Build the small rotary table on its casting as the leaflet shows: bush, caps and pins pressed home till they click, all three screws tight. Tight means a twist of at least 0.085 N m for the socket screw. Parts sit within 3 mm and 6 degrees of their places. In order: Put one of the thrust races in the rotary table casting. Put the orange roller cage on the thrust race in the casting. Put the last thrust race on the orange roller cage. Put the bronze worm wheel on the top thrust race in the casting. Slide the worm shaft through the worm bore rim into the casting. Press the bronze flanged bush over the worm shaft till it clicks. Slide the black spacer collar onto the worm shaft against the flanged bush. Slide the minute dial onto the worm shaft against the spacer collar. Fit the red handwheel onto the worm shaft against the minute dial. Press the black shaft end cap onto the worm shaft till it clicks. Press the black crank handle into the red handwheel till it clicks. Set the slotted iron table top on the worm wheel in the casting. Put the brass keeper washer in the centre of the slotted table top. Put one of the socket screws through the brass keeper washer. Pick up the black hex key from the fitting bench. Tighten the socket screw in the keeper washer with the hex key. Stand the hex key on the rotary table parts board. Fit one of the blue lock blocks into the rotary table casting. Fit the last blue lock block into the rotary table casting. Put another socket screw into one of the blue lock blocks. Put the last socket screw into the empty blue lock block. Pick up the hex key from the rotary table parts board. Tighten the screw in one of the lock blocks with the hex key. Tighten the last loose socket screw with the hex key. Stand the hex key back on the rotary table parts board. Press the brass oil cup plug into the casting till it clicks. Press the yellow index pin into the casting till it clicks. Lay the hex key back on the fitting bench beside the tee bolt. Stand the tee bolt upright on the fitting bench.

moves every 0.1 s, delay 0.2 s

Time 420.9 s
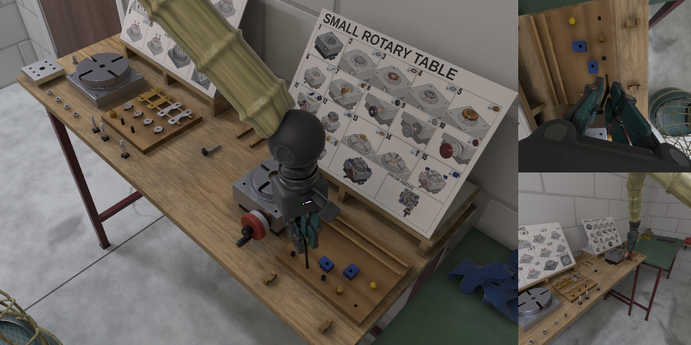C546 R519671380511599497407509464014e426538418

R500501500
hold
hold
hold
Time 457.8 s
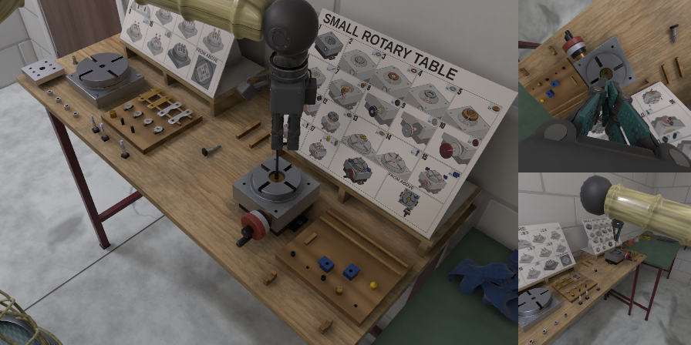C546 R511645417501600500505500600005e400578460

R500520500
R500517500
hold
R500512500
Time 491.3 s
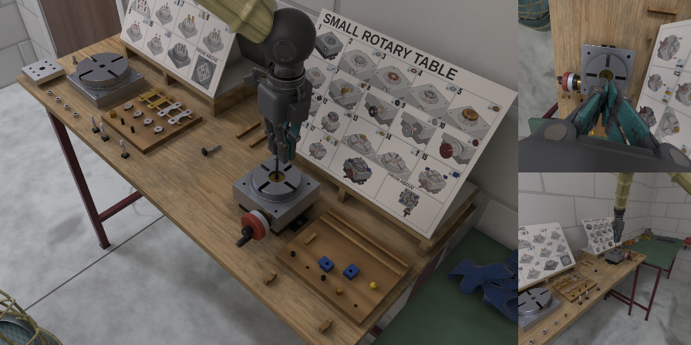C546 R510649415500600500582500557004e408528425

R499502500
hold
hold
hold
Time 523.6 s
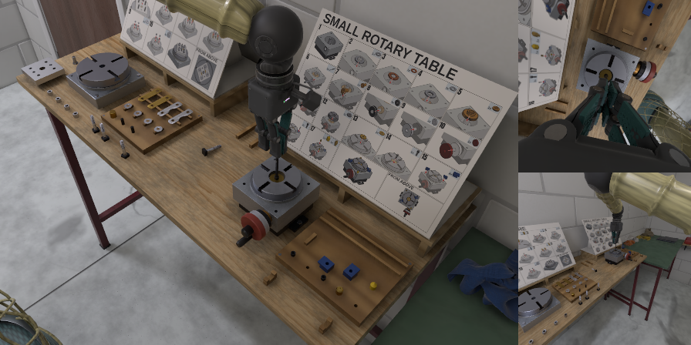C546 R506650419500600500430500429004e395561456

R501501501500517500500
R500501501500513500500
R500501501500509500500
R500501500500505500500
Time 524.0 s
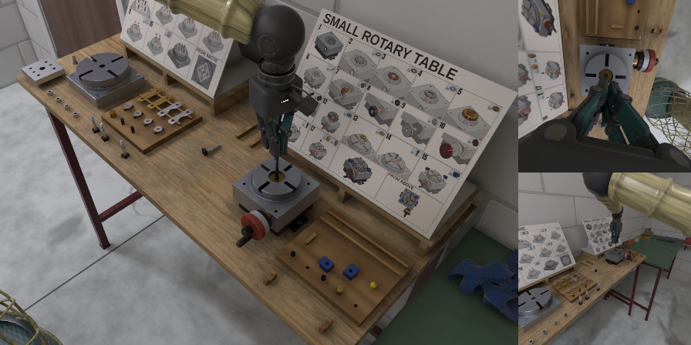C546 R506650420500600500414500449004e395564457

R500501500500502501500
hold
R500501499
R500501499500501500500
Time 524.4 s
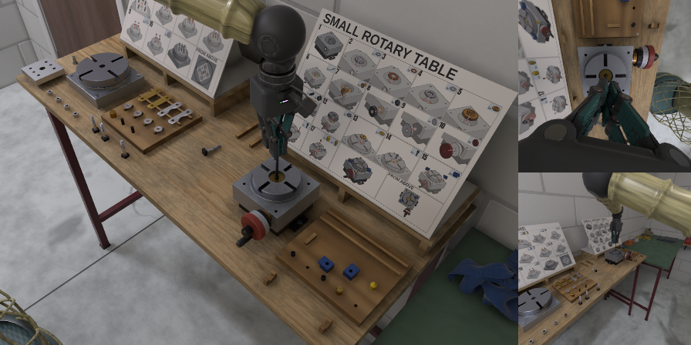C546 R507650420500600500411500455004e396565457

R500501500499504500500
R500501500499507500500
R500501501499511500500
R501501501499516500500
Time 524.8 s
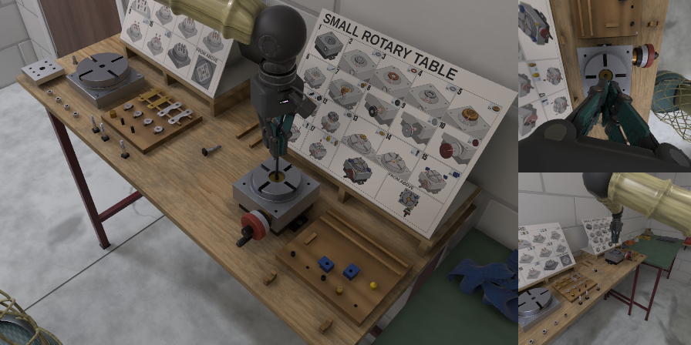C546 R507650420500600500409500458004e396565457

R501501501499518500500
R501501500500518500500
R501501500500517500500
R502501500500517501500
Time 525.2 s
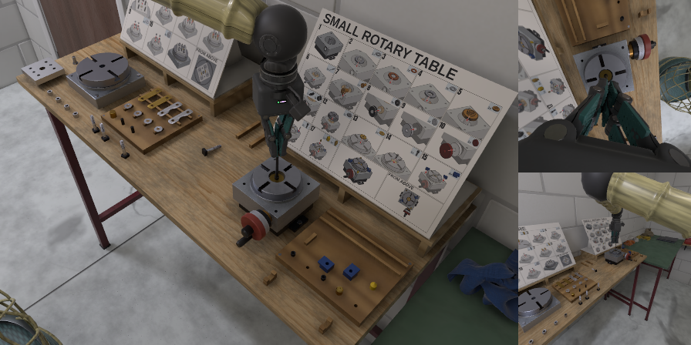C546 R507650420500600500402500480004e396567458

R501501501499514501500
R500501501499509500500
R500501500500505500500
hold
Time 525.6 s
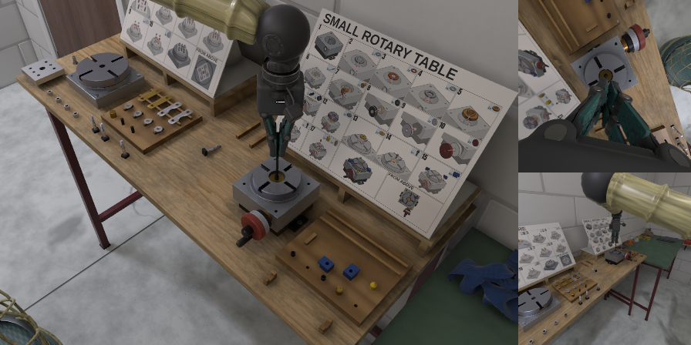C546 R508650420500600500400500502004e397569458

hold
hold
R499501501499503500500
R500501501499507500500
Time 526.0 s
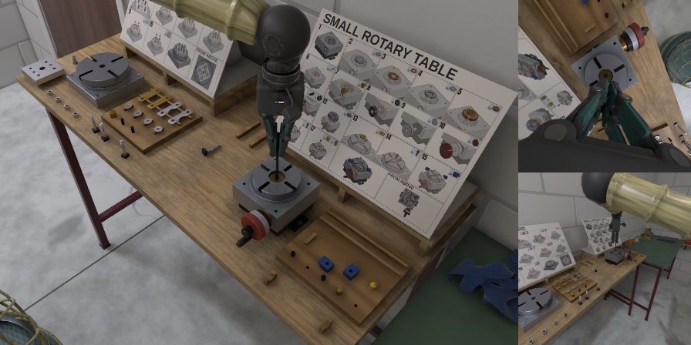C546 R508650420500600500400500505004e397569458

R500501500500512500500
R501501499501516500500
R502501500500518501500
R502501500500517501500
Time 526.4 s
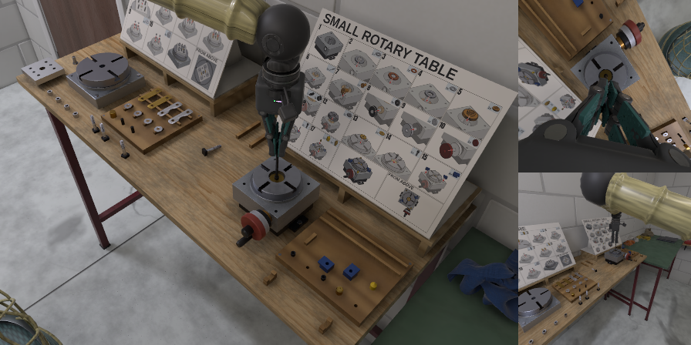C546 R509650420500600500402500519004e396570459

R501501500500517500500
R501501499500517500500
R500501499500514500500
R500501500500510500500
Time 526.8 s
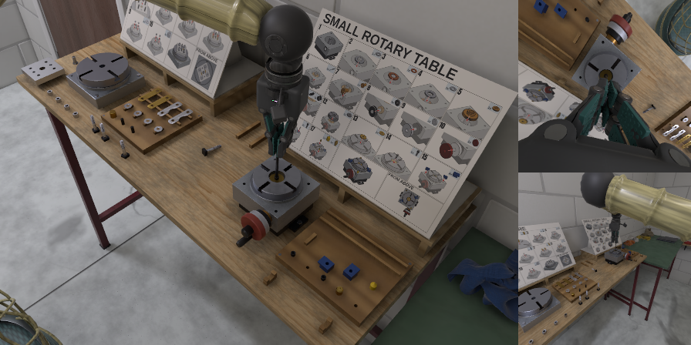C546 R510650420500600500410500544004e397572459

hold
hold
R500501500500504501500
R500501499500508501500
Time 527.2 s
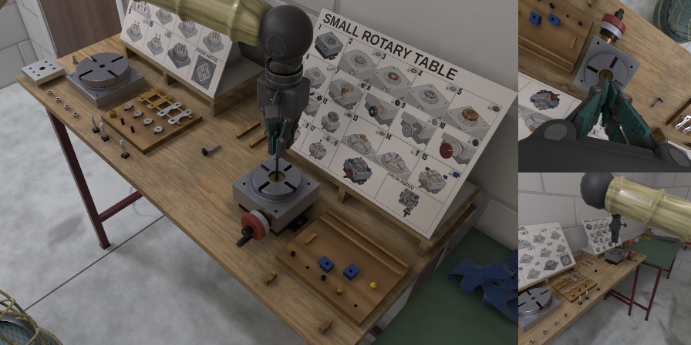C546 R510650420500600500416500554004e398573459

R500501499500512500500
R500501500499516500500
R501501499499518501500
R501501498500518501500
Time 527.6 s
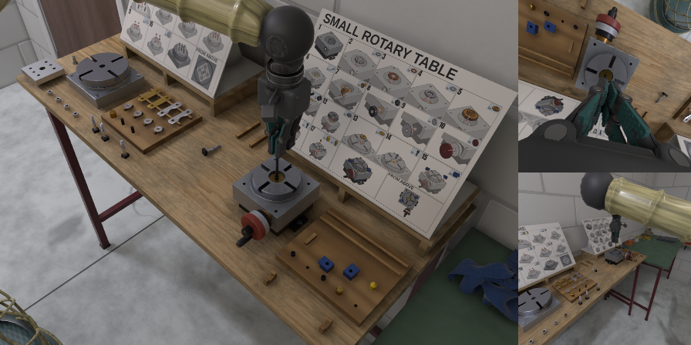C546 R510650419500600500424500565004e398574459

R500501499500517500500
R500501499500517500500
R499501499500514500500
R500501499500509501500
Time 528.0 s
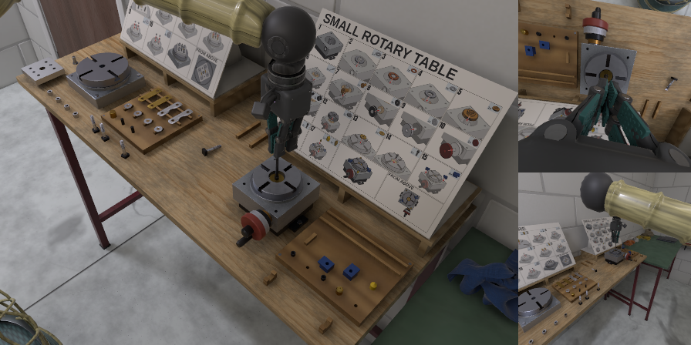C546 R511650419500600500444500583004e398575460

R500501500500505501500
hold
R499501500
hold
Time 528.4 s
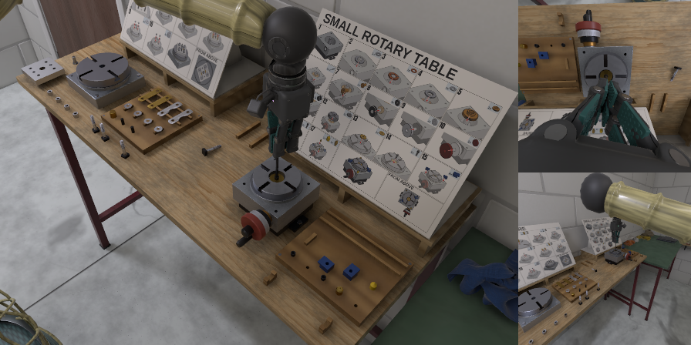C546 R511650418500600500455500589004e399576460

hold
R500502501499503501500
R500502500499507501500
R499501499500512500500
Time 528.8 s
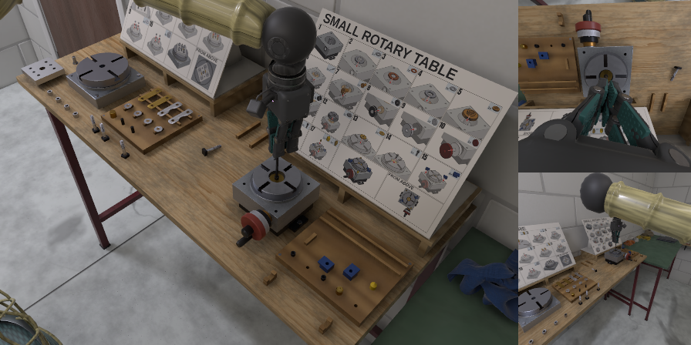C546 R511650418500600500455500590004e399576460

R500501499500516500500
R500502499500517500500
R500502499500517500500
R500502499500517500500e501508502
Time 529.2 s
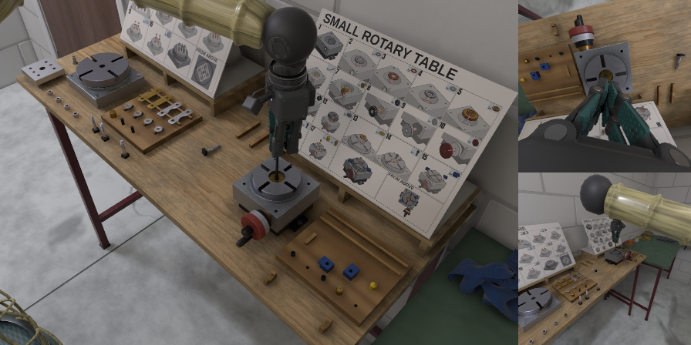C546 R511650418500600500474500597004e399578460

R499501499500517500500
R499501499500514500500
R499501499500510500500
hold
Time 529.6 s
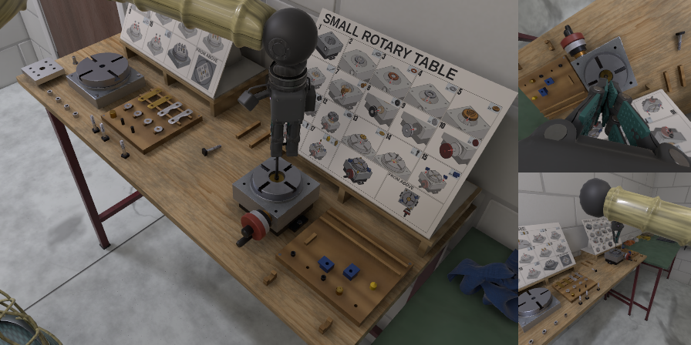C546 R511650417500600500499500600004e399580461

R500502500500501501500
hold
hold
R499501501
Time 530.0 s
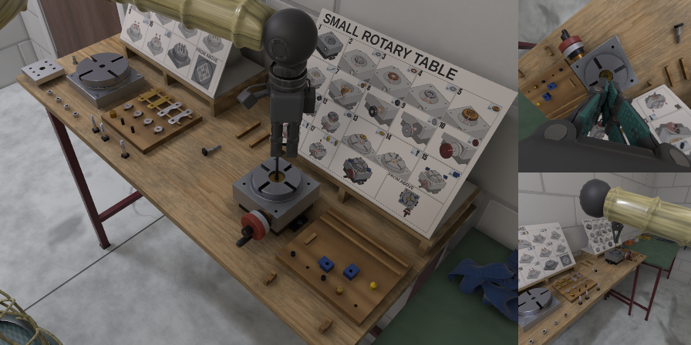C546 R511650417500600500505500600004e400580461

R499500501500499500500
R500499500500498500500
R499498501500497500500
R499497501500497500500
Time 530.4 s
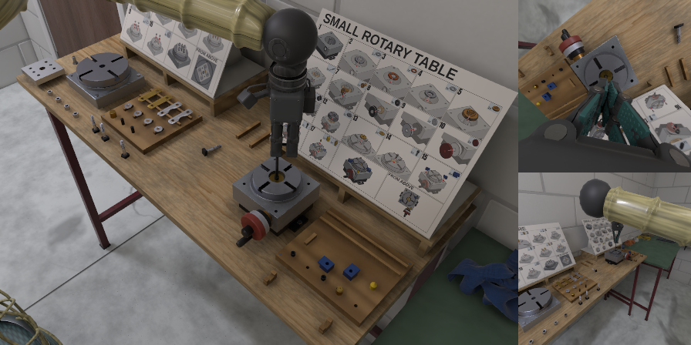C546 R511650417500600500504500600004e399580461

R499496501500497500500
R500496501500496501500
R501497500
R500498500500498500500
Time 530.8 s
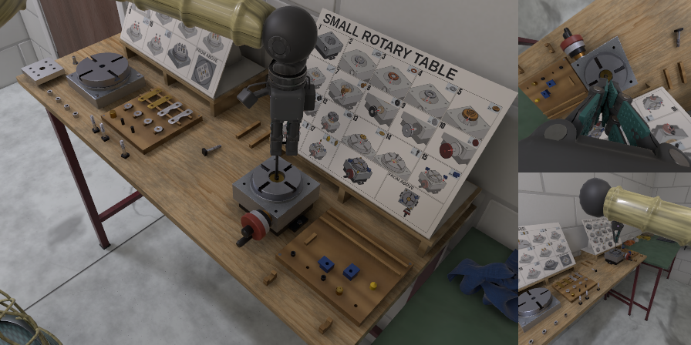C546 R511649417500600500500500600004e399580461

hold
hold
hold
hold
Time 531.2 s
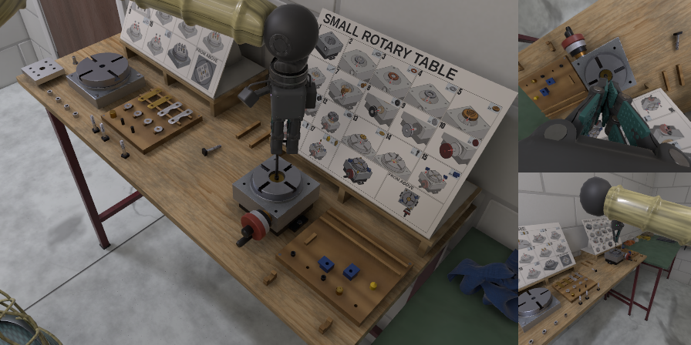C546 R511648417500600500497500600004e399579460

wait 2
R500499501500496500500
R500500501500491500500
R500500502500484500500
R499499503500477500500
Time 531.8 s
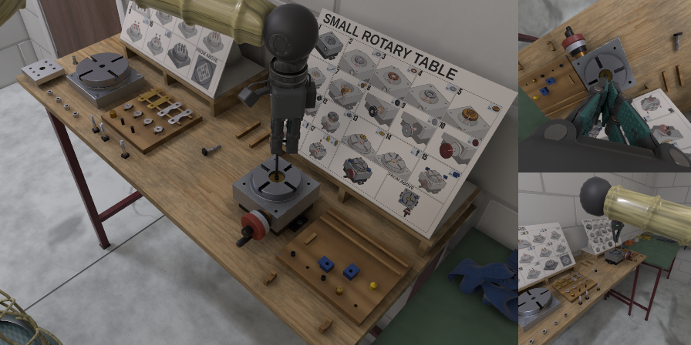C546 R511648418500600500494500600004e399579460

R498499503500472500500
R498499504500467500500
R497499504500466500500
R497499503500466500500
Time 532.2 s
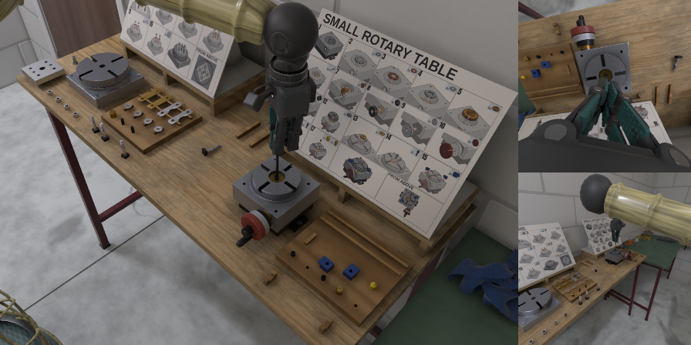C546 R511648418500600500463500593004e399577460

R497500501501465500500
R497499501501465500500
R496499502500466500500e496494500
R496500502500465500500
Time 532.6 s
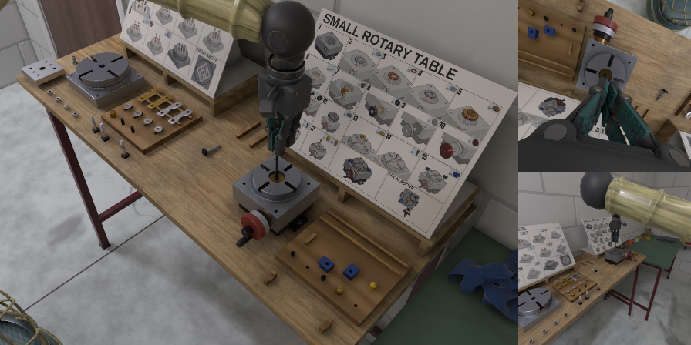C546 R510648420500600500421500561004e398573459

R496500501500465500500
R496499500500465500500
R495499500500466500500
R495499500500466500500
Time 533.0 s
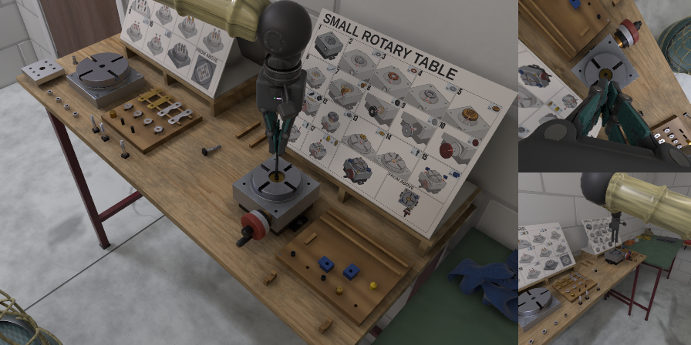C546 R509648420500600500401500513004e397569459

R496499499500465500500
R496500498500465500500
R497500497500465500500
R497499498500465500500
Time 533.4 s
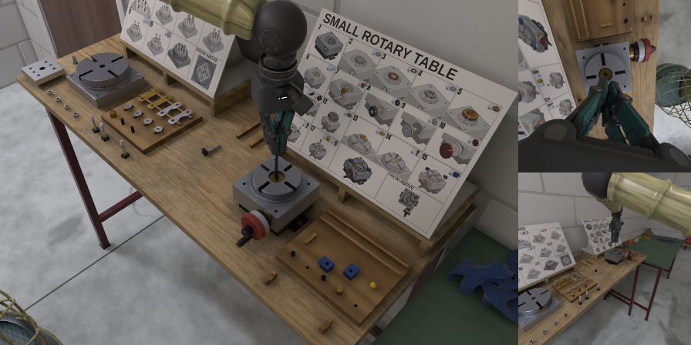C546 R507648420499600500408499461004e395564457

R497499498500466500500
R497500497500466500500
R498499496500466500500
R498499495501465500500
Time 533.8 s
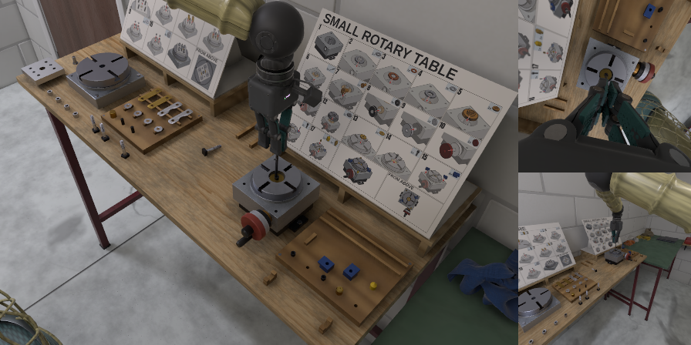C546 R506648419500600500440499420004e395559455

R499499496500465500500
R500500497500465500500
R500499497500465500500
R500499497500466500500
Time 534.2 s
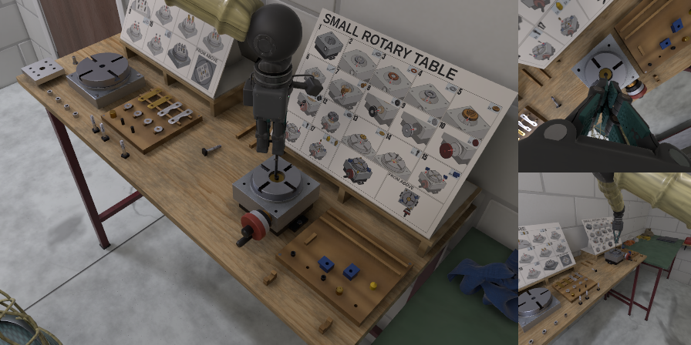C546 R505648417500600500489500401004e396553452

R501499496500465500500e504489491
R501499497500466500500
R502500497500465500500
R502499497500465500500
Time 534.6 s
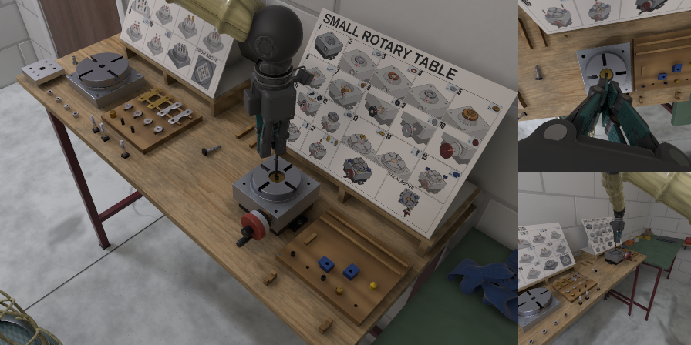C546 R505648416500600500540500409004e397548448

R503499497501465500500
R502500498501465500500
R503499498500466500500
R503499499500466500500
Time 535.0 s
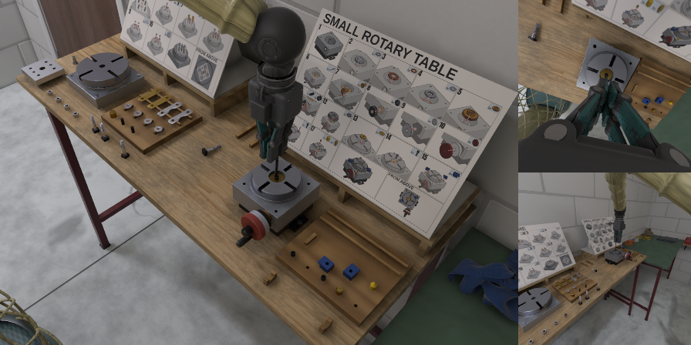C546 R506648415500600500581500442004e400541442

R504499500500466500500
R503500499500466500500
R503499500500465500500
R503499501500466500500
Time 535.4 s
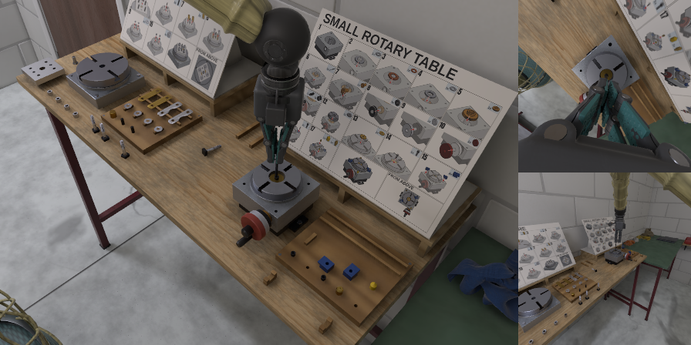C546 R508648414500600500600500490004e403535436

R503499502500469500500
R503500501501474500500
R502500501501482500500
R501499501500489500500
